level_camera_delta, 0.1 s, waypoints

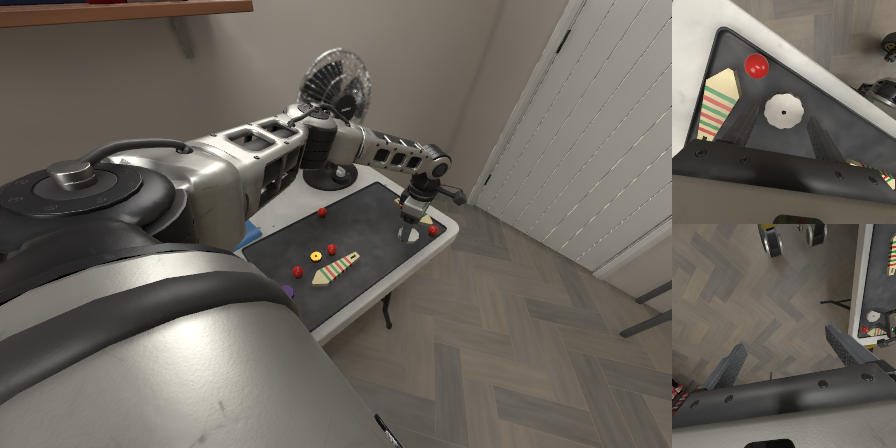R 338 130 56, 0 100 0, -66 0 75, 110. L 208 489 459, 0 100 0, -56 0 -83, 69. Base. Head 49 46. Camera 1268, 0 72 70, 100 0 0

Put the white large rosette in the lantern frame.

R500500500 L500503500500500500500 B500500500 E500500
